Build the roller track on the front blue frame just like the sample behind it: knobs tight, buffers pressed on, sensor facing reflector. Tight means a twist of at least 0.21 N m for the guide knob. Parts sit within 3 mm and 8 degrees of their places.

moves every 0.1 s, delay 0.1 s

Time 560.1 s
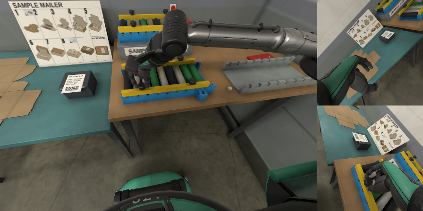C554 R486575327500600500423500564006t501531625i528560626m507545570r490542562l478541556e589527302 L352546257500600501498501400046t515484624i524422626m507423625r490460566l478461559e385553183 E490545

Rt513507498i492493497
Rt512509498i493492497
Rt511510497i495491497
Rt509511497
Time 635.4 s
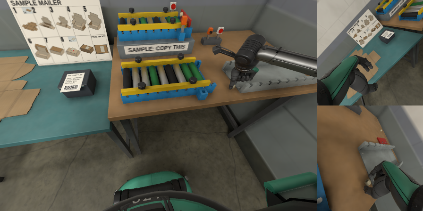C555 R589593348512599488571500570016t515525624i515569626m506544574r490540566l479539560e619534270 L353545257500600501498501400046t515484624i524422626m507423625r490460566l478461559e385552183 E490545

R500501500
hold
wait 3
Ri500500499
R501500500
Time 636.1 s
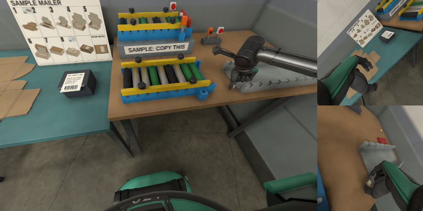C555 R589593348512599488571500570016t515525624i515569626m506544574r490540566l479539560e619534270 L353545257500600501498501400046t515484624i524422626m507423625r490460566l478461559e385552183 E490545

hold
Ri500501500
hold
Rt500502501i500500501
Rt500504501i500497501
Rt500505500
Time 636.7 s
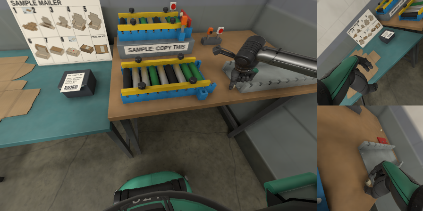C555 R589593348512599488571500570015t515526625i515568625m506544574r490540566l479539560e620534270 L353545257500600501498501400046t515484624i524422626m507423625r490460566l478461559e385552183 E490545

Rt500506500i500495500
Rt500506500i500494500
Ri500494500
Rt500503499i500496499
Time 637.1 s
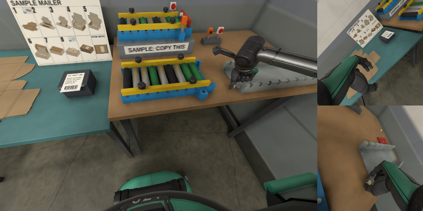C555 R589593348512599488571500570008t515531625i515564626m506544574r490540566l479539560e619534270 L353545257500600501498501400046t515484624i524422626m507423625r490460566l478461559e385552183 E490545

Rt500507497i501492497m500500498r500500498l500500498
Rt501511496i502490496m500500497r500500497
Rm500500497r500500497l501500497
Rt501512497i501491498m500500497r500500497
